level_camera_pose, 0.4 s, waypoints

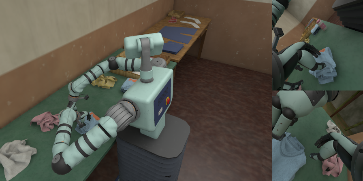R -389 908 920, 7 99 13, -54 14 -83, 30, tips 13 18 105, 18 61 105, 4 61 106. L -295 910 874, 7 99 15, -38 17 -91, 30, tips 13 -18 104, 18 -60 106, 3 -61 105. Base. Camera 1016, 1 60 80, 100 -2 0
R403727480507599513446514417030t500500500i500500500m500500500 L426727469507599515462517409030t500500500i500500500m500500500 B500500500

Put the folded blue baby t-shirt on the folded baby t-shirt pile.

Ri500499500 L427727469508598516462517409030t500501500i500499500m500499500
